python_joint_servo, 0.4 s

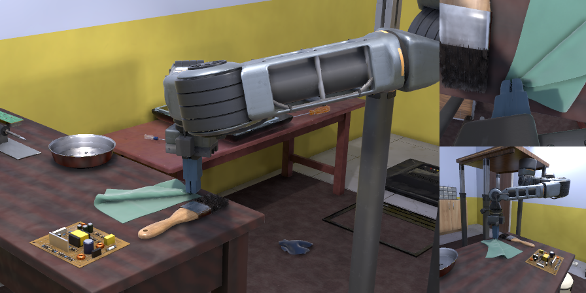R joints 23 82 102 110 99 82 22, 433 -459 774, -2 4 -100, 40 -91 -4, 1. Torso joints 238. Camera 1403 525 1355, -69 -64 -34, -69 72 2
arm.servo_j([0.399, 1.439, 1.784, 1.925, 1.734, 1.434, 0.380])
arm.gripper.move(0.001)
torso.move(0.238)

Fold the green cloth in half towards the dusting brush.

arm.servo_j([0.402, 1.440, 1.783, 1.922, 1.733, 1.434, 0.382])
arm.gripper.move(0.017)
